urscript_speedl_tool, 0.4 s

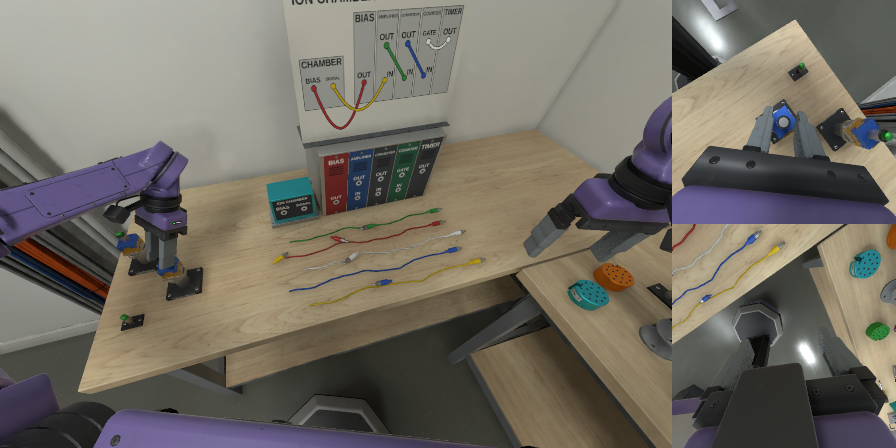R 367 333 227, 0 100 0, 100 0 -8, 94. L -387 478 300, -26 85 -46, -87 0 49, 31. Base. Camera 603, 0 77 64, 100 0 0

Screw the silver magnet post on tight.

speedl(in_tool([0.000, 0.000, 0.000, 0.00, 0.00, 0.00]), a=5) # right
rq_move(0) # right
speedl(in_tool([-0.005, -0.001, 0.010, 0.03, -0.54, -0.09]), a=5) # left
rq_move(171) # left
set_base([0.000, 0.000, 0.000])
